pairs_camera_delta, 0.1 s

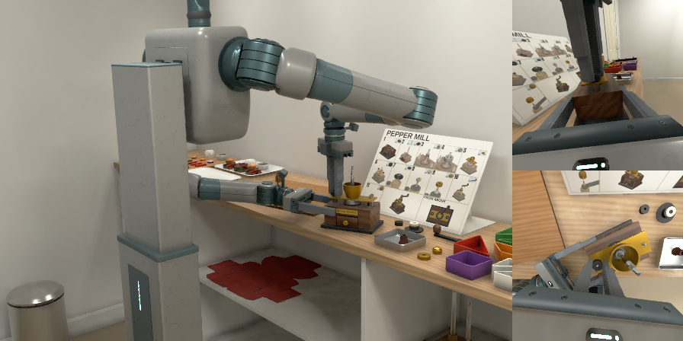R 253 64 1928, 4 97 23, 47 18 -86, 23. L 262 118 1935, 88 15 -45, -48 21 -85, 100. Base. Camera 607, -3 -97 -22

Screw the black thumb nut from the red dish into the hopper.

R: position x=-1 y=+1 z=-2 rotation rx=+1.0 ry=+36.4 rz=+8.9 grip=-13 | L: position x=+1 y=+0 z=+2 rotation rx=+0.1 ry=-0.3 rz=+0.3 grip=-10 | base forward=+0 left=+0 turn_left=+0.0
